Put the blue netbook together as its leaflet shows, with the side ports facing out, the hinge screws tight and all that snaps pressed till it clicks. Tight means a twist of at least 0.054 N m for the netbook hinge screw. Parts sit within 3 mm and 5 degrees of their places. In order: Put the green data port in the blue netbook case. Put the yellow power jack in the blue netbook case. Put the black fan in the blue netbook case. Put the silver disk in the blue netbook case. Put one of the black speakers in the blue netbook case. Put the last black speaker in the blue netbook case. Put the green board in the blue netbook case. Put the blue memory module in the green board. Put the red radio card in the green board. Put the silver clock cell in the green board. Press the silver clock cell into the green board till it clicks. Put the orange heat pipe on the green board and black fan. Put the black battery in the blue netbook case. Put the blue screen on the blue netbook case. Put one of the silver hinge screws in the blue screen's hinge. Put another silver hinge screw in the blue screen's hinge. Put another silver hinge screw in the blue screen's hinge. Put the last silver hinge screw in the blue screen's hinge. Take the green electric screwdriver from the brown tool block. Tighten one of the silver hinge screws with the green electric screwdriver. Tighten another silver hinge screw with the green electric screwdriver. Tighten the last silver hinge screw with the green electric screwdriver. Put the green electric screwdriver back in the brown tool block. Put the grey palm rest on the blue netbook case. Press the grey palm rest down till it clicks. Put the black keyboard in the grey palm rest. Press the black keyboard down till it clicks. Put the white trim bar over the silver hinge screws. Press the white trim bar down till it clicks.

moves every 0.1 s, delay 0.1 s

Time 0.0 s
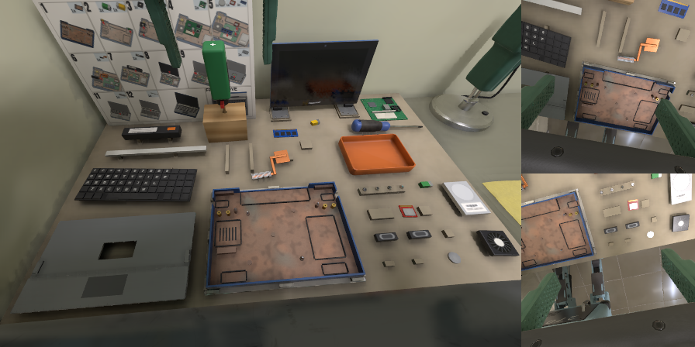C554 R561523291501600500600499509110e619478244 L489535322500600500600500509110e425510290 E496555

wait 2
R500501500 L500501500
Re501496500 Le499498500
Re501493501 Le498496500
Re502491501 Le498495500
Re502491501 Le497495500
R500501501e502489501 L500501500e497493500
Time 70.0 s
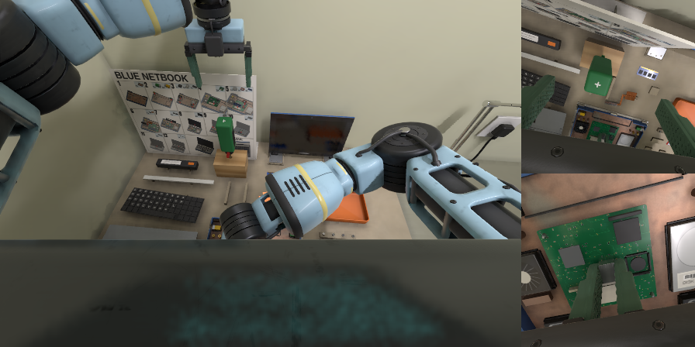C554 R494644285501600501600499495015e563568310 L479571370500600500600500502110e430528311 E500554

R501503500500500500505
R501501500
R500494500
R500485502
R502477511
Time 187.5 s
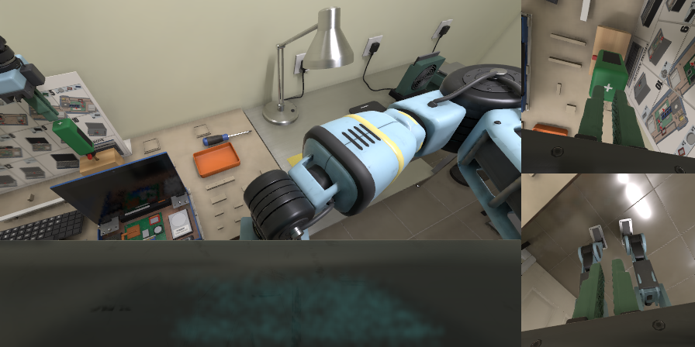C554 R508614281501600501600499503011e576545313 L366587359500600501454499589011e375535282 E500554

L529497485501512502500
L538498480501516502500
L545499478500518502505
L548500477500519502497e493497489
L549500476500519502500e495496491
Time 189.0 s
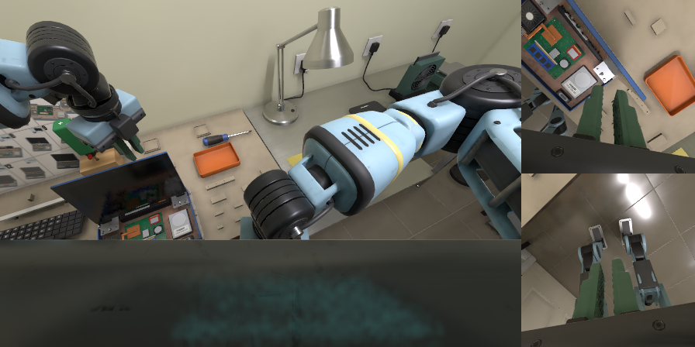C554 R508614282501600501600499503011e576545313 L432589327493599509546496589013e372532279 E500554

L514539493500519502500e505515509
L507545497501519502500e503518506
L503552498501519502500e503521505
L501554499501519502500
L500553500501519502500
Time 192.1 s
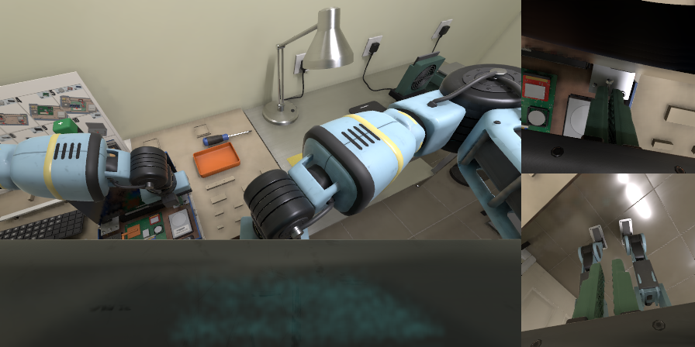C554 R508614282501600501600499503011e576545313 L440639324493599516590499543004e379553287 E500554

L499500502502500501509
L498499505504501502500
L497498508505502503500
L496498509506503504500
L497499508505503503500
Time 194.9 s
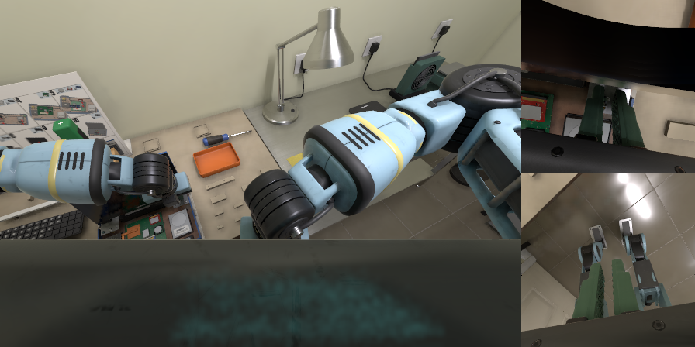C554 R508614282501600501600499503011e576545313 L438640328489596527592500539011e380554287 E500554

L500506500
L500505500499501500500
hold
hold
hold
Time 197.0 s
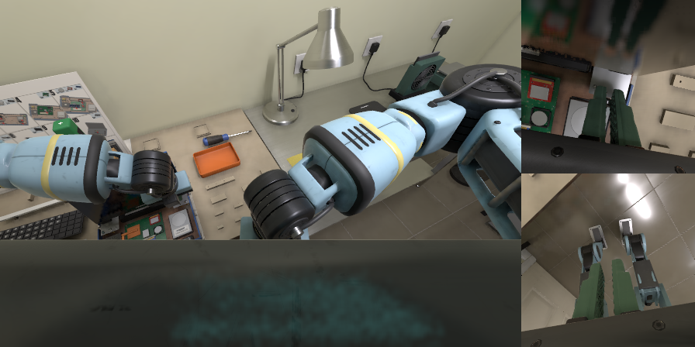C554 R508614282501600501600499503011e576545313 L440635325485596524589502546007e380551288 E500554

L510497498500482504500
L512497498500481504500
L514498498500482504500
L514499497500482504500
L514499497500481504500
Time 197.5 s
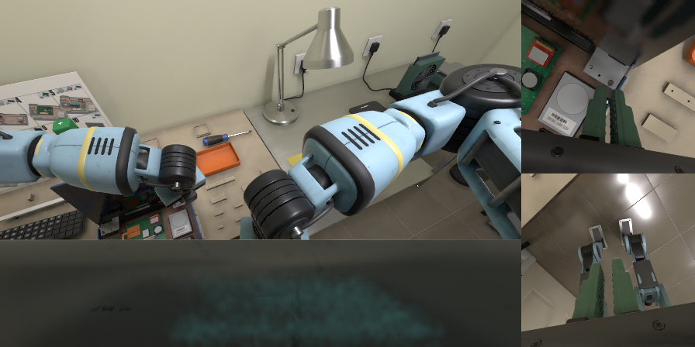C554 R508614282501600501600499503011e576545313 L446634324471594517569508572007e390554296 E500554

L514499497500481504500
L515499497500482504500
L515500497500482504500
L515500497500481503500
L516499496500481503500e522504509
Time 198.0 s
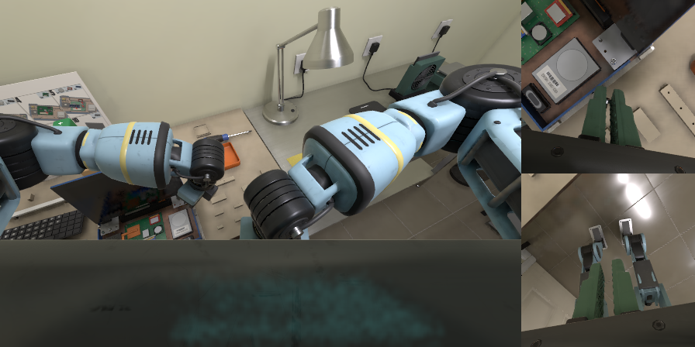C554 R508614282501600501600499503011e576545313 L454633322461592505539512591007e402558302 E500554

L516499496500481504500
L516499496500482504500
L517500496500482504500e523499508
L517500496500481504500e524495508
L517499497500481503500e522496507
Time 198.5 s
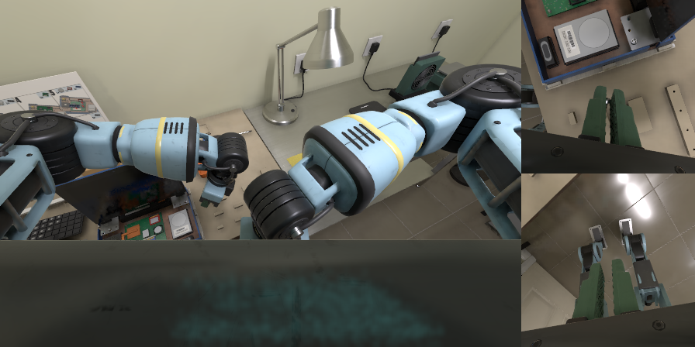C554 R508614281501600501600499503011e576545313 L462633320455589490504514599007e414560307 E500554

L517500496500482503500e522495506
L517500496500482503500e522497505
L518499497500481503500
L519500496499481503500
L519500496500482504500
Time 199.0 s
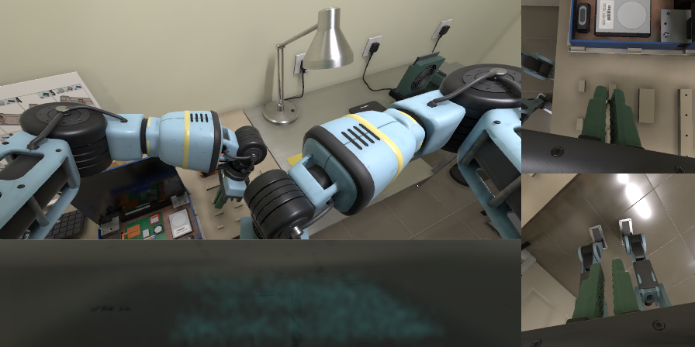C554 R508614282501600501600499503011e576545313 L472633318456586473469513594007e426559310 E500554

L519499496500482504500e520498503
L519500496500481504500e519496503
L519500497500481504500e517500501
L519501496500481503500
L519501497500482503500
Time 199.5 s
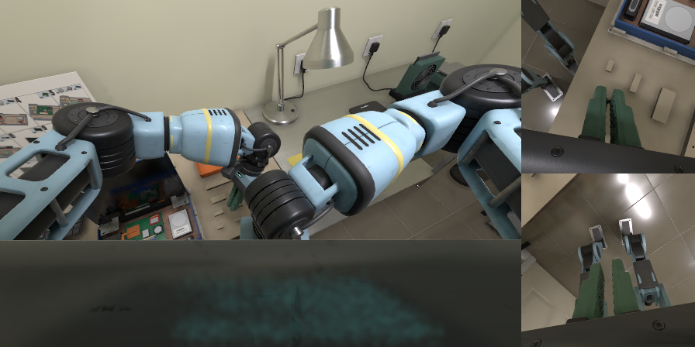C554 R508614281501600501600499503011e576545313 L482633316462582458437510577007e436560311 E500554

L519502496500481503500
L517503496500481504500
L516505497500482504500
L515506498500482503500
L513507498500481503500
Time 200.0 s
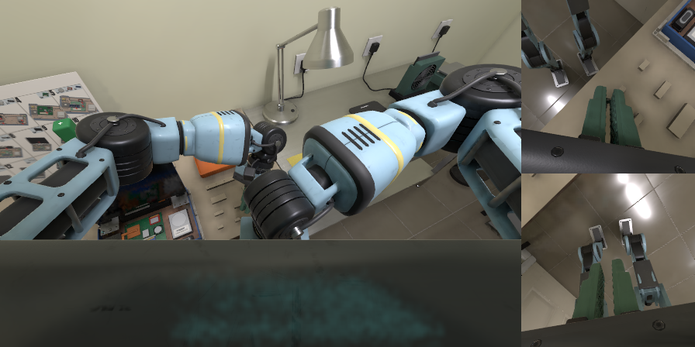C554 R508614282501600501600499503011e576545313 L492634315473580447414505551007e442563310 E500554

L510509498500482503500
L507511498500484503500
L504510499500488502500
L501507500500492502500
L500504500
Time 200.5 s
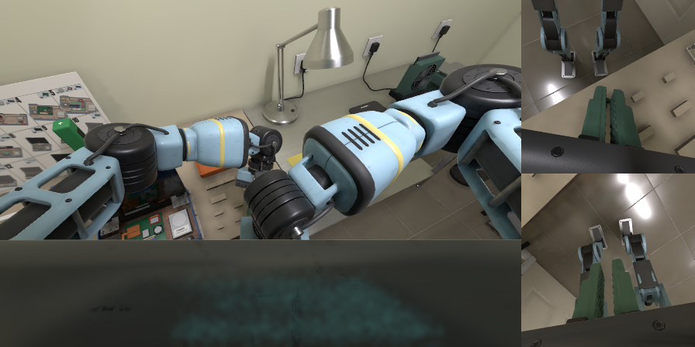C554 R508614281501600501600499503011e576545313 L496639314485579440403501525007e442568309 E500554

L500501500500499500500
hold
hold
L500500500500503500500
L499501500500507500500
L499501500500511500500
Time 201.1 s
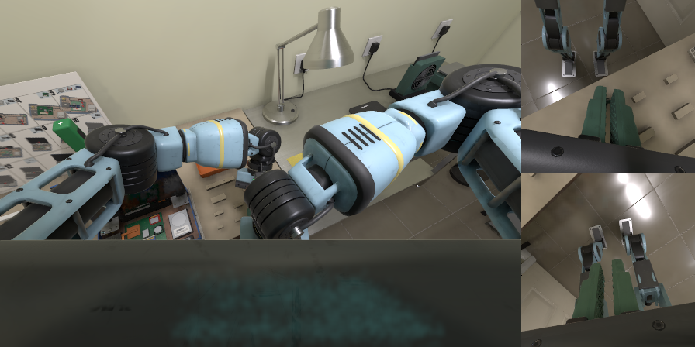C554 R508614282501600501600499503011e576545313 L496640314485579440403500525007e443568308 E500554

L499501500501514500500
L499501500501517500500
L499502500500518500500
L498502500500518500500
L498501500501517499500
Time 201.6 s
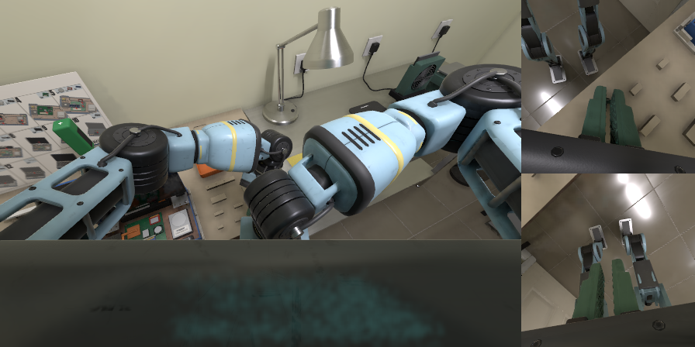C554 R508614282501600501600499503011e576545313 L495640314470579447413500549007e449568308 E500554

L499501500501517499500
L499502500500518500500
L499502501500518500500
L499501501500518500500
L499501501500517500500
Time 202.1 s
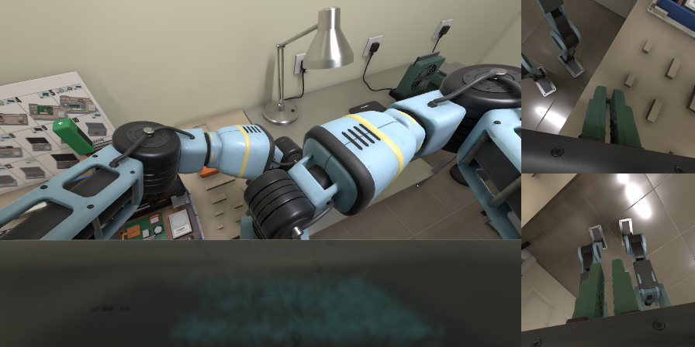C554 R508614282501600501600499503011e576545313 L494641314455580460434500575007e454566308 E500554

L500502501501517500500
L500502501501517499500
L500501501500518499500
L500501501500518500500
L500502501500518500500
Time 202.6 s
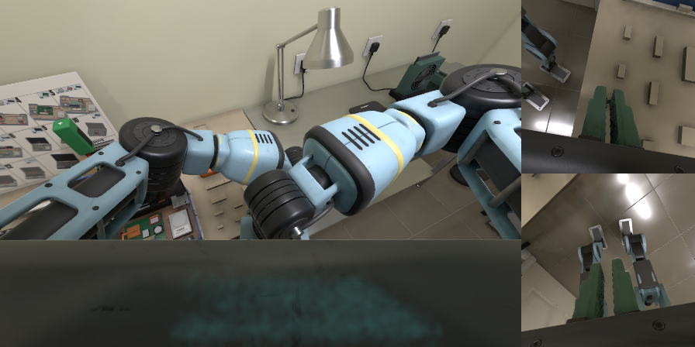C554 R508614282501600501600499503011e576545313 L494642315446581477461500592007e457564308 E500554

L500502501501517499500
L501502502501517499500
L501501502500516500500
L501501501500514500500
L501501501500511500500
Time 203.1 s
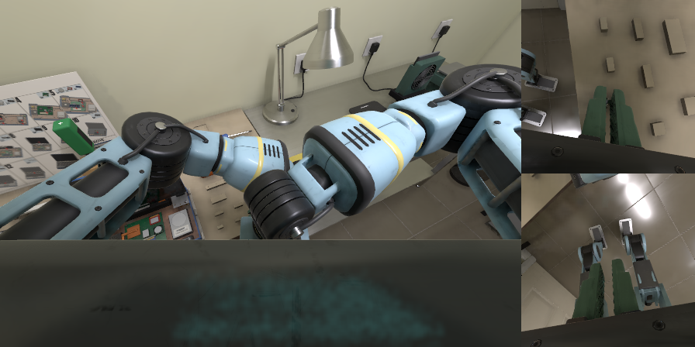C554 R508614282501600501600499503011e576545313 L494643315442581496493500600007e459562308 E500554

L500501501500507500500
hold
L500500500
L500500500500500500500
hold
L500501500
L499506499500500499500
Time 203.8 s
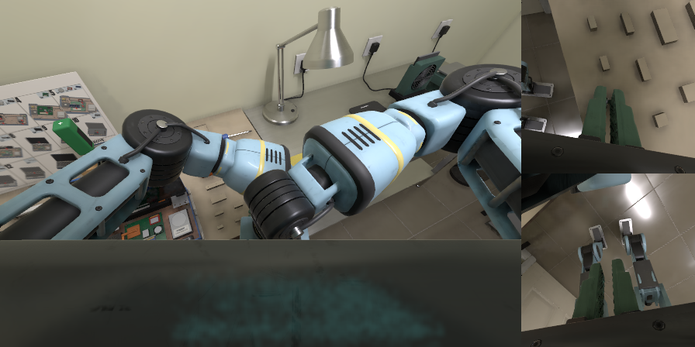C554 R508614282501600501600499503011e576545313 L494643315442581503504499600007e459561308 E500554

L499511499
L499510499500501499500
L501507500
hold
hold
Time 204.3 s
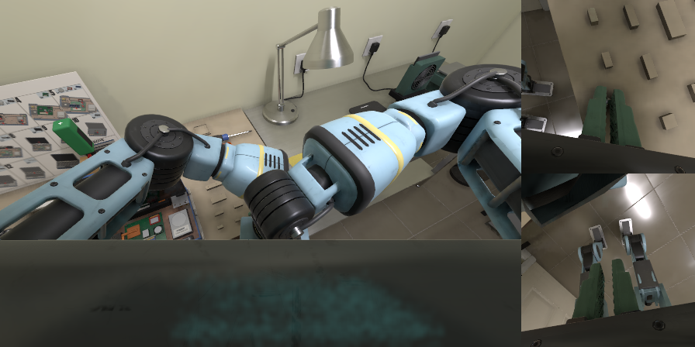C554 R508614281501600501600499503011e576545313 L494647315443582503505499600007e459563307 E500554

hold
L500501500500500500515
L500501500500500500509
hold
hold
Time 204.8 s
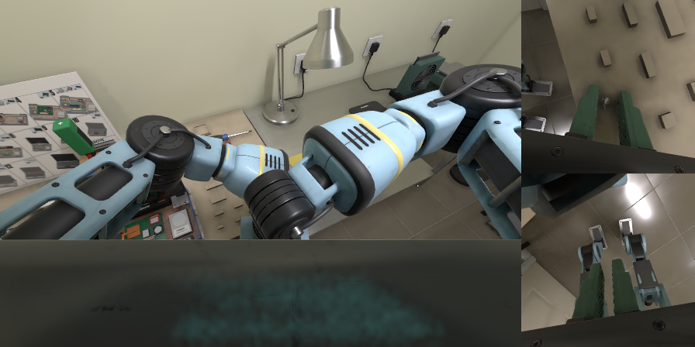C554 R508614282501600501600499503011e576545313 L494647315443582503505500600017e459564307 E500554

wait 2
L499498500
L499494500500500499500
L501492501500499496500
L503494501499499491500
L503496500499500487500
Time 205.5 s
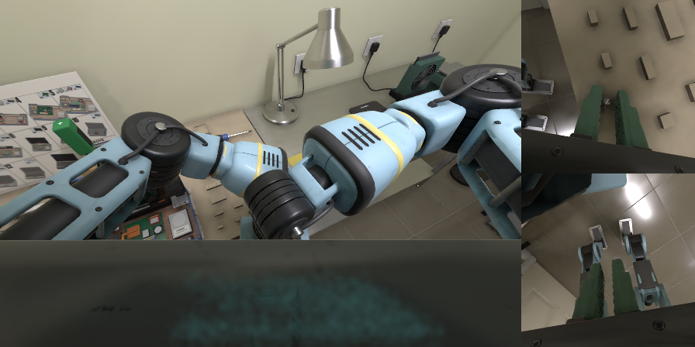C554 R508614281501600501600499503011e576545313 L494646315445583503505499600016e457562308 E500554

L503497500499501484500
L503497500499500482500
L503498500499500481500
L501499500499500481500
L500500500499500482500
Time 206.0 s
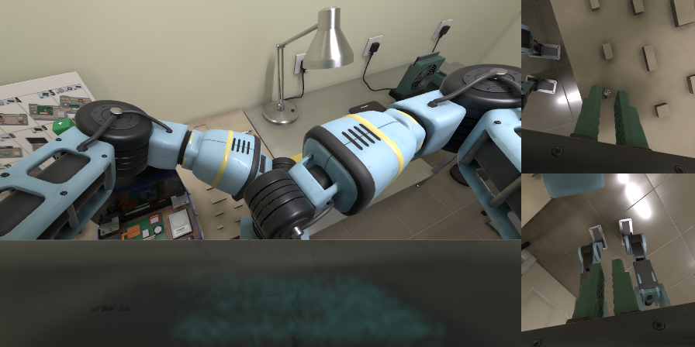C554 R508614282501600501600499503011e576545313 L496644315472596502505500600016e441559311 E500554

L499501500499500482500
L500501500499500481500
L499501500499500481500
L499500500499500481500
L499500500499500481500
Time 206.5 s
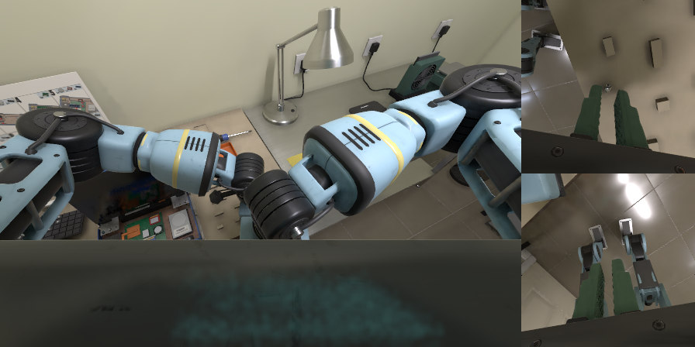C554 R508614281501600501600499503011e576545313 L496644315506600500505499600016e421561308 E500554

L500500500499500481500e466507487
L499500499498500482500
L499499500498500481500
L499498500499500481500
L499498500499500481500
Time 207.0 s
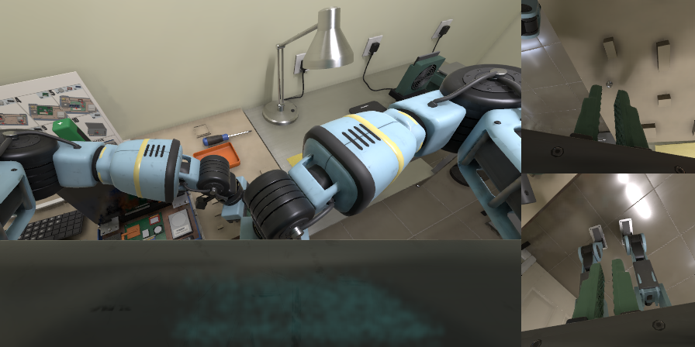C554 R508614281501600501600499503011e576545313 L496643315539592498505500600016e403565301 E500554

L499498499499501481500
L499498499499501481500
L498497500499500482500
L498497500499500483500
L498498500499500486500
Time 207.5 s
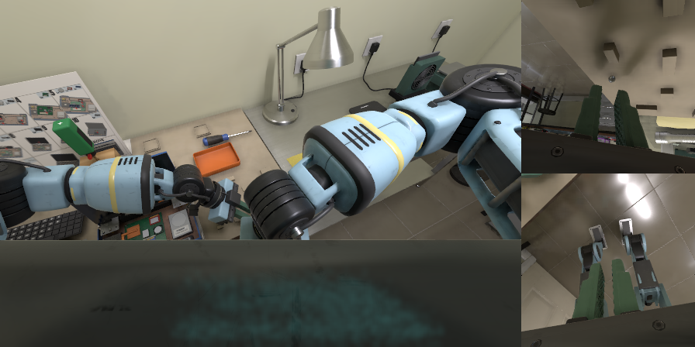C554 R508614281501600501600499503011e576545313 L495642315568573497505500600016e391572291 E500554

L499499500500500490500
L500498500500500494500
L500499500500500497500
hold
hold
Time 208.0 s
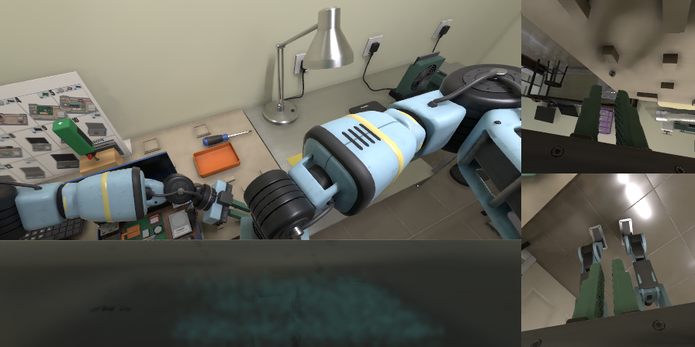C554 R508614281501600501600499503011e576545313 L494641315579561497505500600016e387578284 E500554

hold
L503506500499500500500
L505512500498501500500
L505512500
L504509500
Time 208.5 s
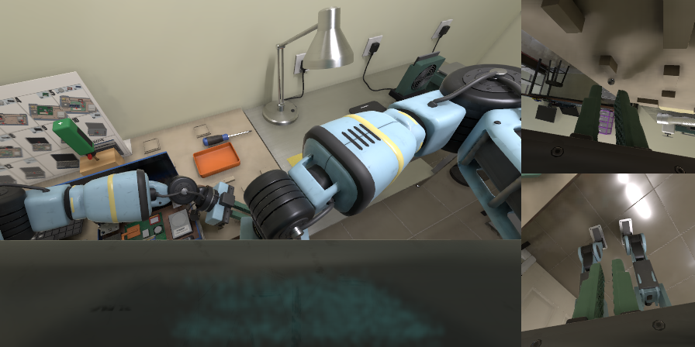C554 R508614281501600501600499503011e576545313 L496644315579561495505501600016e389580284 E500554

L503506500
L502505500
hold
hold
hold
L501500500500500501484
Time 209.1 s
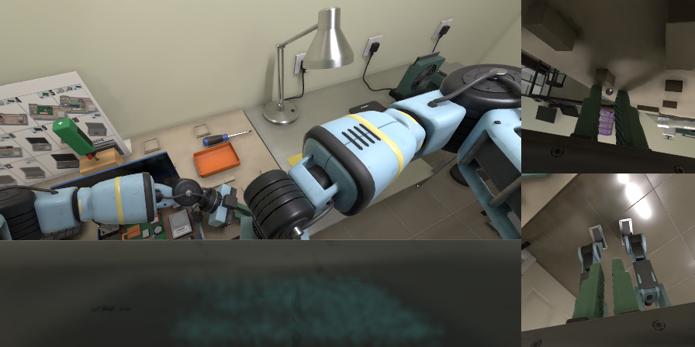C554 R508614281501600501600499503011e576545313 L497646315579561495505501600016e391582285 E500554

hold
hold
hold
L500499500
L500495500500500501500
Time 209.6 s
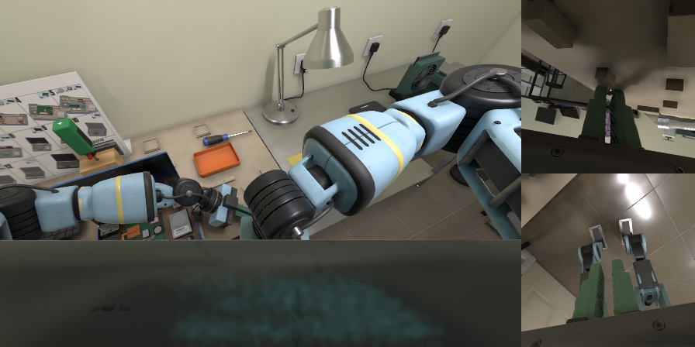C554 R508614281501600501600499503011e576545313 L497646315579561495505501600007e391581285 E500554

L500494500500500504500e501486510
L500496500501500508500
L501497500501500512500
L501498501501500516500
L501498501501500518500
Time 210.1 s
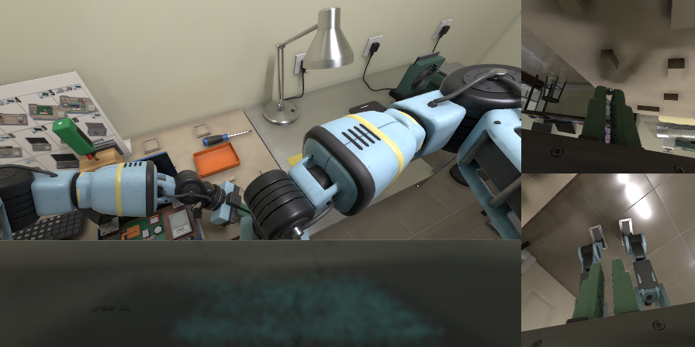C554 R508614281501600501600499503011e576545313 L497644315570571496505501600007e393574291 E500554

L500498500501500518500
L500498500501500518500
L500499501501500518500e524483517
L500500501500499517500
L500500501500499517500
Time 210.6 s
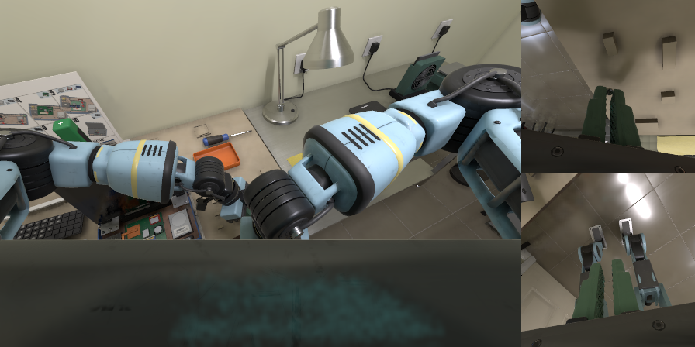C554 R508614282501600501600499503011e576546313 L498644316543590497505501600007e403564301 E500554

L500502500500498518500
L501502501501498518500
L501502501501498518500
L501502500500498518500
L501501500500498518500
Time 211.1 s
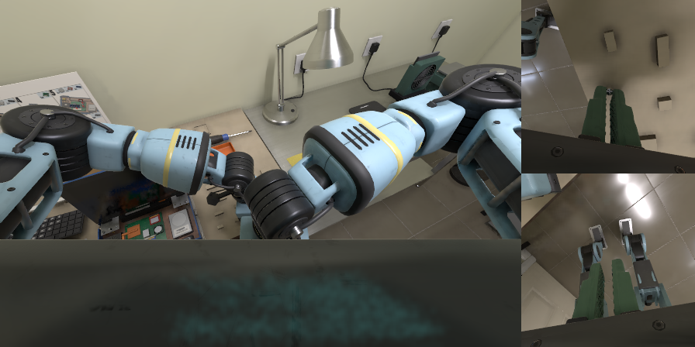C554 R508614282501600501600499503011e576545313 L498645316512599498501502600007e419559308 E500554

L500502500500499517500
L500501500500499517500
L500500500501498516500
L501500501501498513500
L500500500500499509500
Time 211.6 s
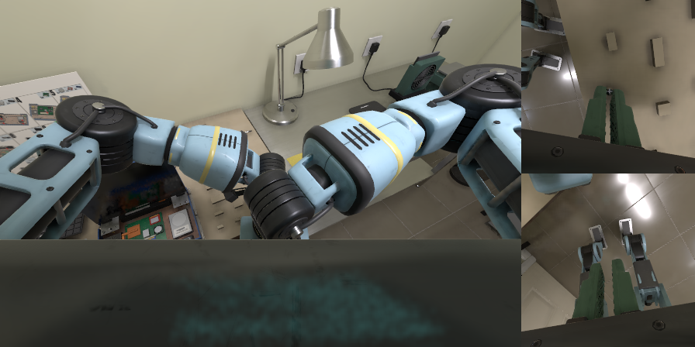C554 R508614282501600501600499503011e576545313 L498646316481598498498501600007e437557311 E500554

L500500500500500505500
hold
hold
hold
L500503500
L500506499
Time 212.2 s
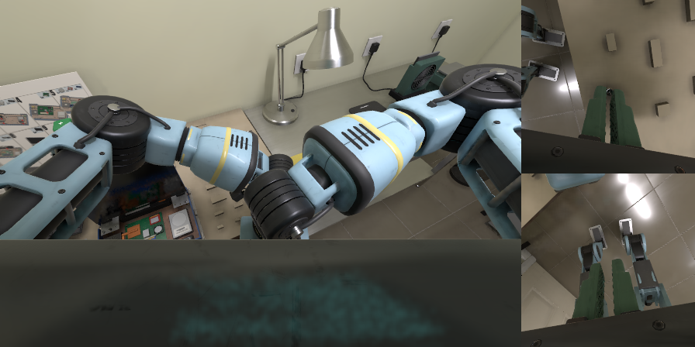C554 R508614282501600501600499503011e576545313 L498646316475597498497501600007e443557311 E500554

L500506499
L500504500
hold
hold
L500501500500500500515
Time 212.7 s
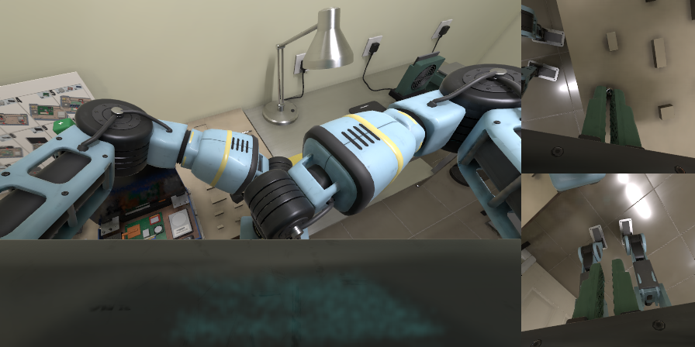C554 R508614282501600501600499503011e576545313 L498648316475597498497501600007e443559311 E500554

L500501500500500500508
hold
hold
hold
hold
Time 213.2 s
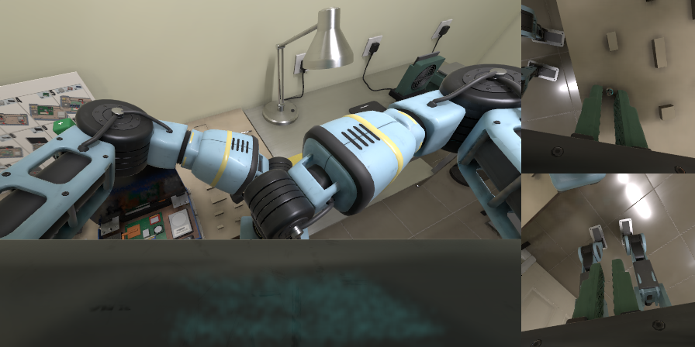C554 R508614282501600501600499503011e576545313 L498648316475597498497501600015e443559311 E500554

hold
L498499500500500498500e496495502
L497498500501500496500
L496498500501500496500
L497498500500500496500
